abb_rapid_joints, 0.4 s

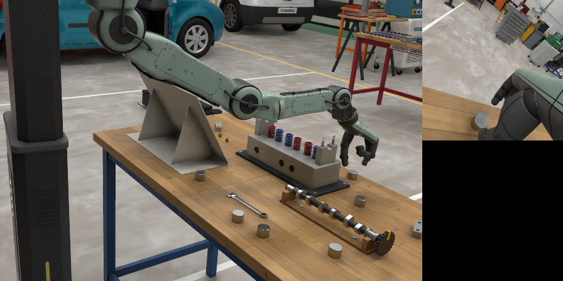R joints 0 55 39 -6 -58 11, 901 4 925, -1 1 -100, 99 -16 -1, 34, tips 19 20 148, 19 93 150, 8 52 89, -13 49 79. Torso joints 656. Base. Camera -233 -1195 1549, 41 84 -35, 91 -42 7
MoveAbsJ [-0.3,55.0,39.1,-6.4,-58.0,11.3], vmax, fine, tool0;
g_MoveTo 33.8;
Set_thumb [19.2,19.6,148.4];
Set_index [19.2,93.0,150.1];
Set_middle [7.5,52.1,89.4];
Set_ring [-13.3,48.8,79.3];
Set_torso [656.1];
Set_base [0.0,0.0,0.0];

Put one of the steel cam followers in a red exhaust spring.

MoveAbsJ [-0.4,55.3,32.4,-7.1,-51.2,12.5], vmax, fine, tool0;
g_MoveTo 34.3;
Set_index [19.1,92.7,150.1];
Set_middle [7.5,52.3,89.6];
Set_ring [-13.2,48.7,78.6];
Set_base [0.2,0.0,0.0];
